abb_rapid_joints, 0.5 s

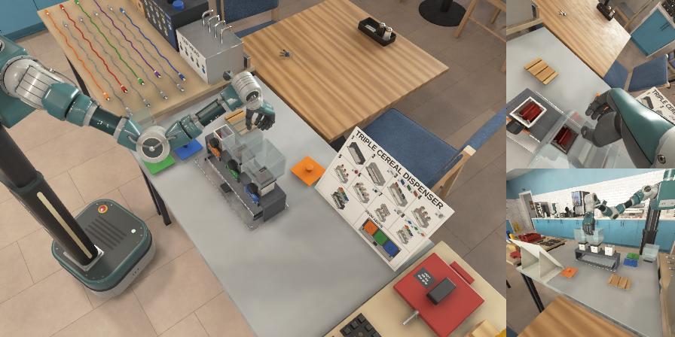R joints 29 57 13 67 47 -93 -13, 474 -606 289, -26 9 -96, 93 -23 -27, 21, tips 15 29 124, 21 65 125, 4 65 125, -13 65 122, -28 67 110. Torso joints 792. Base. Camera -283 -1125 1320, 48 33 -82, 57 -82 0
MoveAbsJ [29.2,56.8,13.3,66.7,47.5,-93.4,-13.2], vmax, fine, tool0;
g_MoveTo 21.3;
Set_thumb [15.3,28.7,124.3];
Set_index [20.9,65.1,125.2];
Set_middle [4.0,64.9,124.9];
Set_ring [-12.5,65.5,122.0];
Set_little [-27.5,67.3,109.5];
Set_torso [791.8];
Set_base [0.0,0.0,0.0];

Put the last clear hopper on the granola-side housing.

MoveAbsJ [21.4,55.1,20.1,89.9,48.8,-102.8,0.8], vmax, fine, tool0;
g_MoveTo 18.5;
Set_thumb [15.3,29.6,123.9];
Set_index [20.9,64.1,125.2];
Set_middle [3.7,63.8,124.9];
Set_ring [-12.5,64.9,122.0];
Set_little [-27.5,66.7,109.5];
